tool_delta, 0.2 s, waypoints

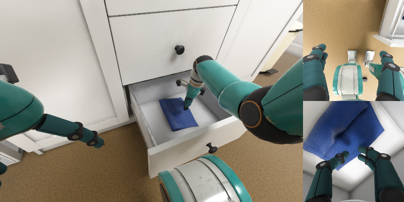R 179 472 429, -5 100 6, 44 -3 90, 20, tips 0 -19 145, 12 18 147, -12 18 147. L -166 211 77, 0 100 0, 93 0 37, 126, tips 0 75 145, 12 -74 147, -12 -74 147. Camera 626, 0 72 70, 100 0 0

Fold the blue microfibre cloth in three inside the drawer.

R496503501499495542500t500500500i500500500m500501500 L500500500
